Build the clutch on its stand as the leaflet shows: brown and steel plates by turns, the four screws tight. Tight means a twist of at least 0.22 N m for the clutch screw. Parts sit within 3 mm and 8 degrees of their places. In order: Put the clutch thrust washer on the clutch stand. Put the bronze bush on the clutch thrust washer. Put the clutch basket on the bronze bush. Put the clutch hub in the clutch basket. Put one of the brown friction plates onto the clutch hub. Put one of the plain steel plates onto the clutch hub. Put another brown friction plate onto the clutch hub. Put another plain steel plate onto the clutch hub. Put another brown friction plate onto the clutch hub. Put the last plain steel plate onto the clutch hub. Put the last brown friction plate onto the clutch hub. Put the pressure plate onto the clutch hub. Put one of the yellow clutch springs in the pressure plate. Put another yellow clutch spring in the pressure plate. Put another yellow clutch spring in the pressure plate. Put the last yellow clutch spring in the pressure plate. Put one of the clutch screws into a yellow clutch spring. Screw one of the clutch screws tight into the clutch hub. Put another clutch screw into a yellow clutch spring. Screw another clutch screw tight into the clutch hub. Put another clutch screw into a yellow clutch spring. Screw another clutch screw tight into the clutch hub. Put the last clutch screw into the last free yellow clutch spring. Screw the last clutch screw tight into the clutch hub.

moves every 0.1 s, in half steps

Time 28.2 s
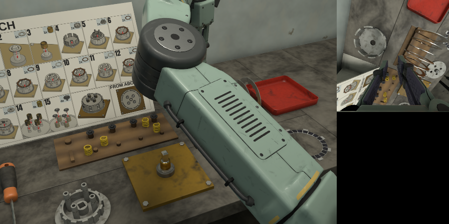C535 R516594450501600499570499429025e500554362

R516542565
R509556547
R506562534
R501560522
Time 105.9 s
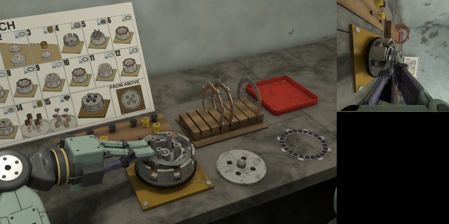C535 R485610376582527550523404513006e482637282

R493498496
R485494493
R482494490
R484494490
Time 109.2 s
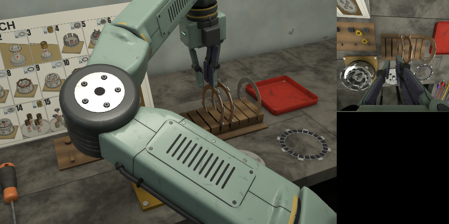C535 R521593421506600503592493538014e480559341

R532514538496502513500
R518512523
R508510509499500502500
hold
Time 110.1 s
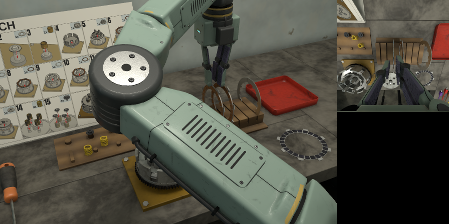C535 R526596426500600500593500537014e486557348

R501506498
R500512500
R500516500
R500518500
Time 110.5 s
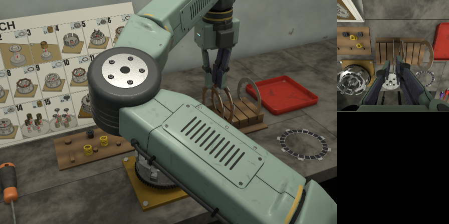C535 R526599426500600500593500537014e485559348

R502518501
R502514501
R502510501
hold
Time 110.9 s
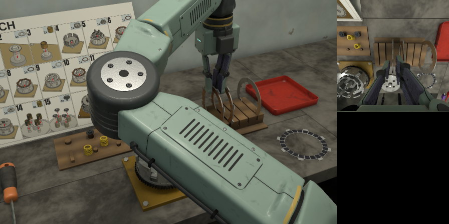C535 R526602426500600500593500537014e485560348

R500502500
hold
hold
R500500500500502500486
hold
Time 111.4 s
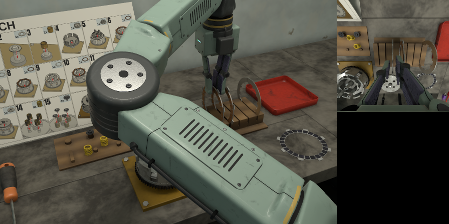C535 R526602426500600500593500536011e485560348

hold
hold
hold
hold
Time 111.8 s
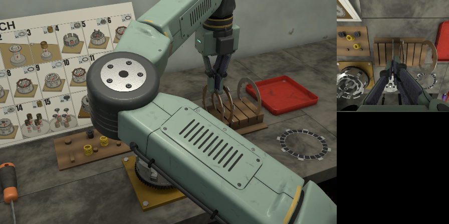C535 R526602426500600500593500537002e485560348

hold
hold
hold
hold
R500494500
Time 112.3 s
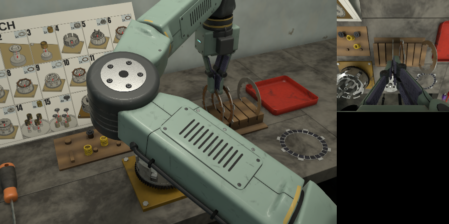C535 R526602426500600500593500537001e485560348

R498488499
R498478499
R501468498
R501454498500500500500
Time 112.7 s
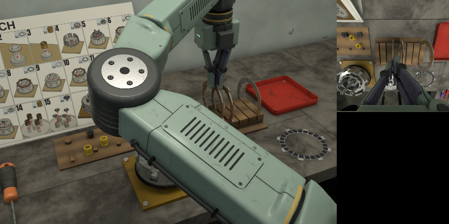C535 R526598426500600500593500536001e485558348

R497448495503498499500
R487450489504498493500
R477458480508496488500
R468470470513494481500
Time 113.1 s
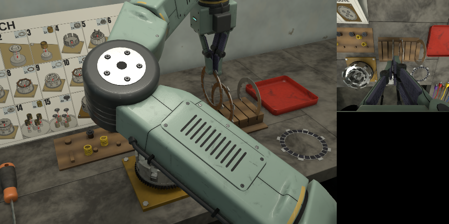C535 R524587424505600504592494538001e484555344

R462480464517492474500
R456486462518490472500
R455490459518490472500
R455490459518490472500
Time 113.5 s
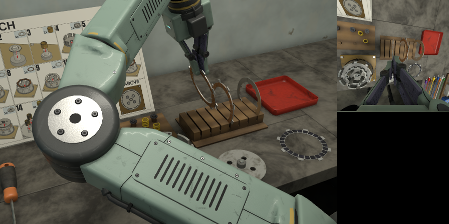C535 R515584415523596518586471542001e473563326

R456492460516492472500
R457496458518492472500
R460498455518492472500
R463502454518490470500e482580427
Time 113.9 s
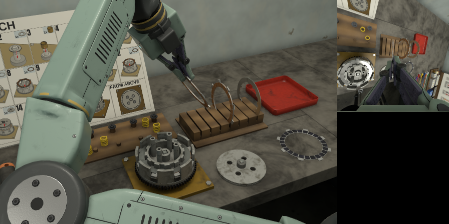C535 R506582406540586533575449542001e466576309

R465506454518490470500
R467514455518490472500
R467518453518492472500
R468518451518492470500
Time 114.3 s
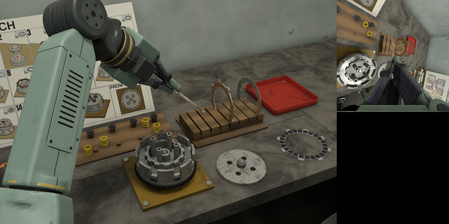C535 R498585396554570547559429538001e466595293

R470516452518492472500
R470518452518490472500
R472520452518492472500
R472522452518492472500
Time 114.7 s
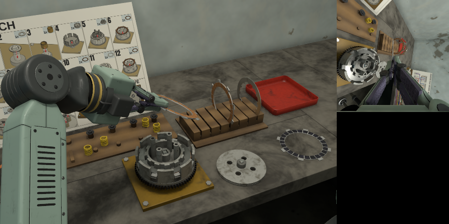C535 R492589386563550560540413530001e472614280

R474524453518492472500
R477526456517492476500
R483526463513494481500
R491530470509496486500
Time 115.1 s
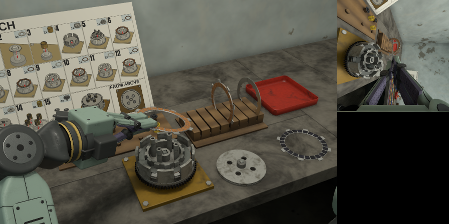C535 R487594376566530569522405521001e482632272

R498530476
R501526484501500496500
R501518490
hold
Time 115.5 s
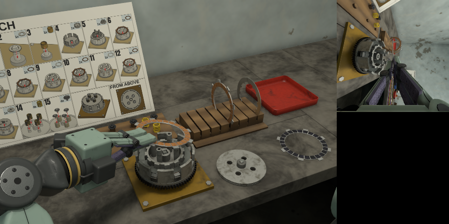C535 R487599372566525570518403519001e488638270

hold
hold
R500500500
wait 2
R500502500
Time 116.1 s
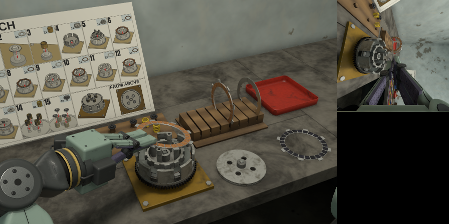C535 R487600372566526570518403519001e488638270

R501506503
R501510503
R501512503499500502500
R501512503
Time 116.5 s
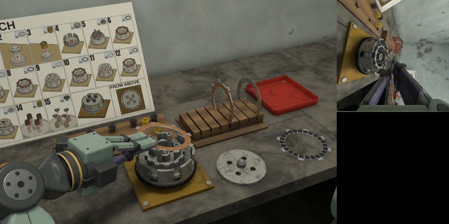C535 R487602373566527570518404519001e488639270

R501510503
R499512502
R499512502
R499512502
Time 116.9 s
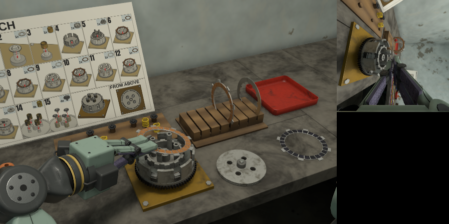C535 R487604373566527570519404519001e489641270

R500510500
R500510500
R500510500
R500510500
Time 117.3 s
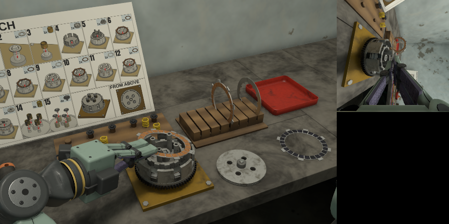C535 R487607373566527570519404519001e490642270

R500512500
R500512500
R501510498
R500510500
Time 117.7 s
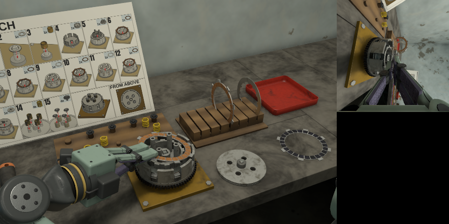C535 R487609373566526570518404519001e491643270

R500510500
R500508500
hold
hold
hold
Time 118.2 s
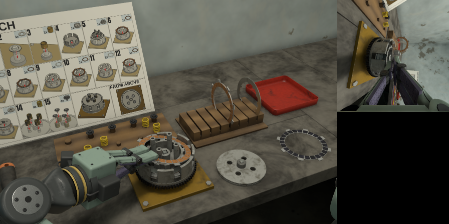C535 R487610373566527570519404519001e492644270

R500500500500500500514
R500500500500500500503
hold
hold
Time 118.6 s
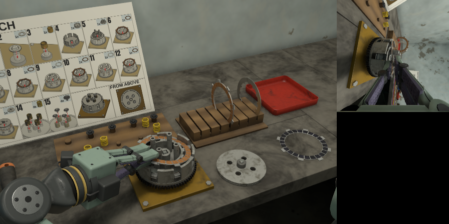C535 R487610373566527570519404519008e492644270

hold
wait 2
R494496494
R489494490
R485496487
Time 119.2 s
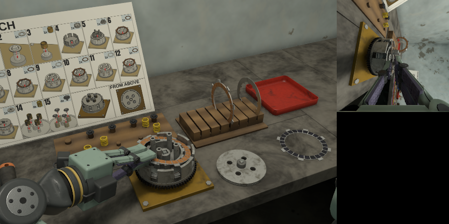C535 R485610372566527570519404519008e492643270

R485496487
R487494487
R489494488
R492496491
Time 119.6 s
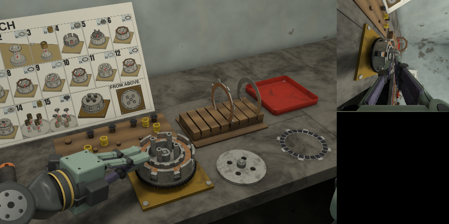C535 R483609369566527570519404519008e491642269

hold
hold
hold
R501496503497502503500
R501488504493502508500
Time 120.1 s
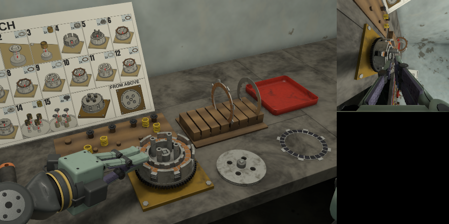C535 R483608369566528569519404520008e491641268

R498476506491504514500
R497466508487506519500
R502462511483508524500
R511464518483510526500
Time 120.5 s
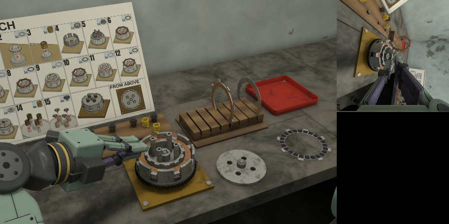C535 R482602371564543563533410527008e481629269

R526472530483510526500
R541480541483508526506
R555486550483508526500
R561490556483508526500
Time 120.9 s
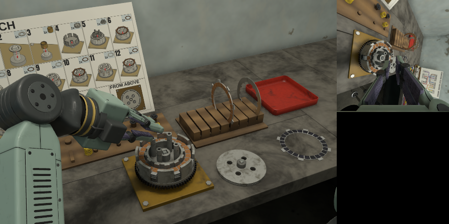C535 R491597379558563552552422536014e472613277

R563492557483508526497
R565492558483508526500
R562492555485508525500
R562492555483508524500
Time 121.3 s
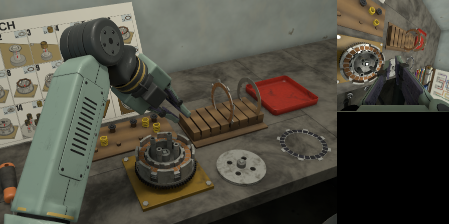C535 R504595391547579539568439541011e466595291

R561490556483508526500
R559490556485508527503
R557490555485510525500
R557490555483508524500e526428606
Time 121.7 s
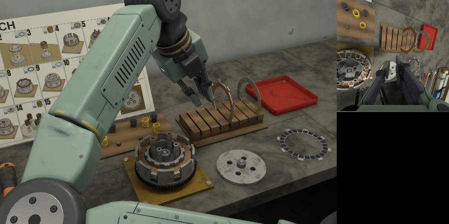C535 R517593403533591525581459542014e467577312

R561492558483508524500
R562494559486508523500
R562498559489506520500
R562500559490506518500
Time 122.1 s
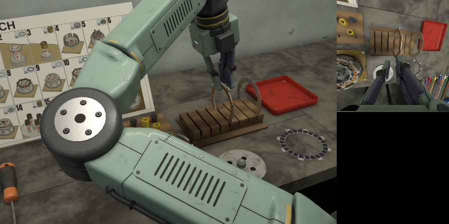C535 R531592416518597513588478541014e476563335

R562502561490506518500
R562504561490504518500
R561506558490504516500
R556508555493504515500
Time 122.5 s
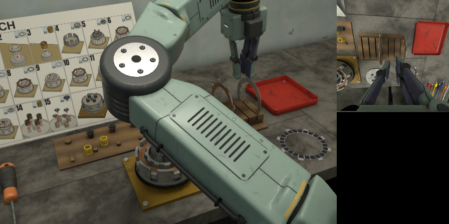C535 R544593429506600504592493539014e491556355

R542512544494504511500
R530514531496504507500
R513514517499502504500
R506512506
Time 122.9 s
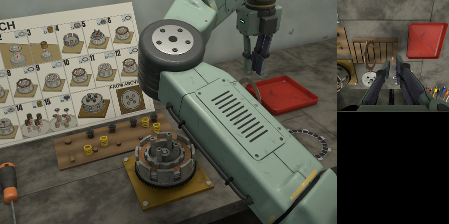C535 R551595436500600499593500537014e501555364

hold
R500502500
hold
hold
hold
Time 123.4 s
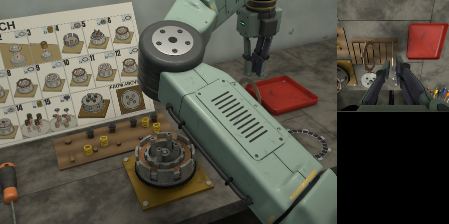C535 R551596436500600500593500537014e501555364

R500504500
R500508500500500500503
R500516500
R498520499
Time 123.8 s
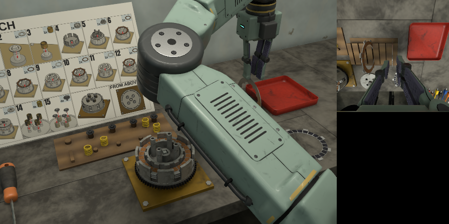C535 R551599436500600500593500537017e500556364

R499522497500500500495
R498522499
R500518500
R500512500
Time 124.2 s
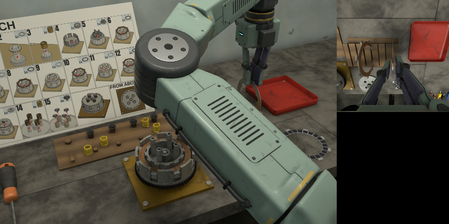C535 R551603436500600500593500537013e499558364

hold
hold
R500500500
hold
R500500500500500500487
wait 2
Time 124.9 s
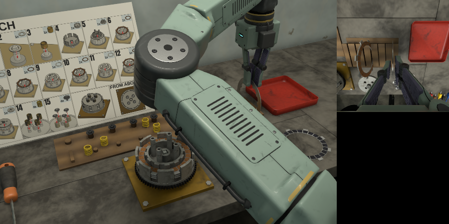C535 R551603436500600500593500537006e499558364

hold
hold
hold
hold
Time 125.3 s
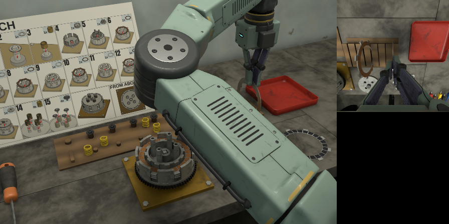C535 R551603436500600500593500537001e499558364

hold
hold
hold
R500496500
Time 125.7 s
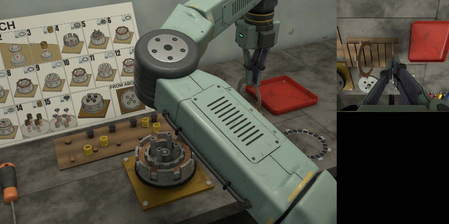C535 R551603436500600500593500537001e499558364

R503488499
R503478499
R501468498
R500452500
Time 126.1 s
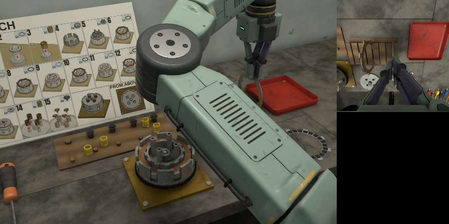C535 R551598436500600500593500537001e500556363

R500438500
R498428499e518474502
R497428497
R494434494504498495500
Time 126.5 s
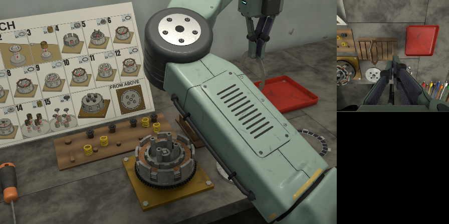C535 R551583436501600501593499537001e503551363

R489444488506498487500
R480458478509498480500
R474468470513498475500
R469474466514496471500
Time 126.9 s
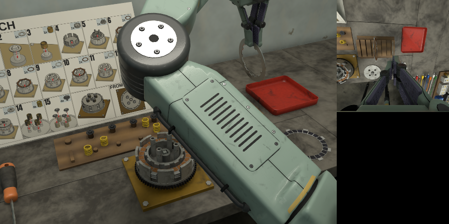C535 R546574430516598509591482538001e495550355

R465478465514496471500
R456486462514496471500
R449494457512498470500
R438504454512498470500
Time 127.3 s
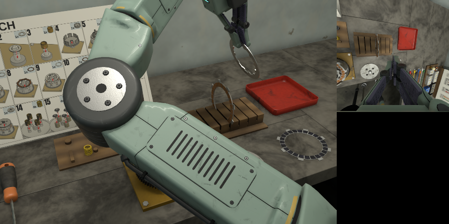C535 R536571422536591520583459537001e481558341

R432512450511496472500
R429514449513496473500
R431514449513498473500e458586423
R429516449513498473500
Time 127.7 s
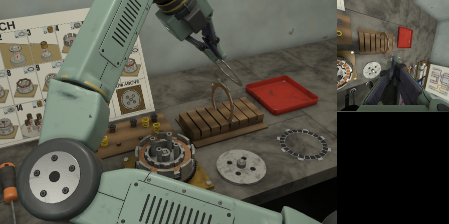C535 R521574411553579530572439534001e469575323

R429518449511498472500
R431518449511496472500
R434518450513496473500
R432520450513498473500
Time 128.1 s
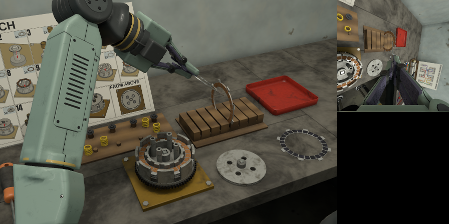C535 R506578400567563539557423528001e466594307

R432520450513498473500
R438526447513498473500
R444532445513498475500
R450538441511498474500
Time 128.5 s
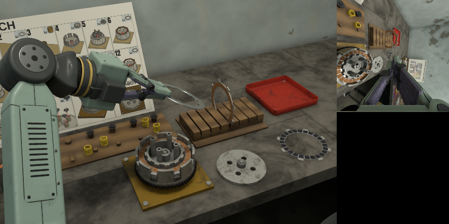C535 R493584388577544546539410521001e469612294

R457542441510498476500
R460546444510498478500e536580463
R464546450509498480500
R475542466506498487500
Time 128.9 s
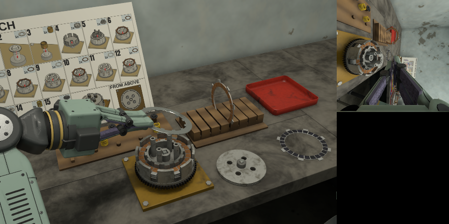C535 R485594377581528551524404515001e476628286

R487538483504500493500
R496530494
R498520499
R500508500
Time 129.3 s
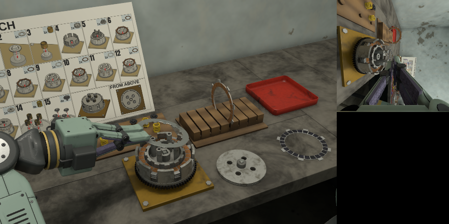C535 R484599375582526551522403513001e480634285

hold
R500500500
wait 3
R502504501
R504508501
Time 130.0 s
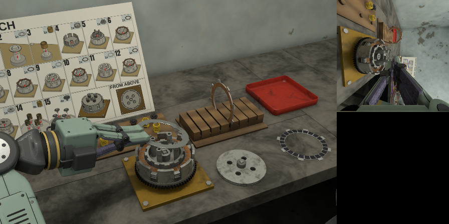C535 R484600375582526551523403513001e480634284

R504510501
R503512503499500497500
R503512503
R501512503
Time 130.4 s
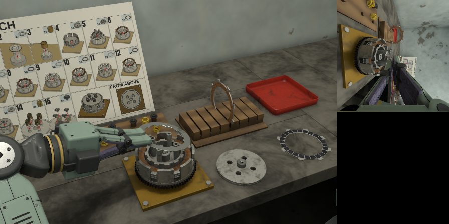C535 R485602376582525551521403514001e481636285

R502510501
R504510501500498500500
R502512501
R500512500
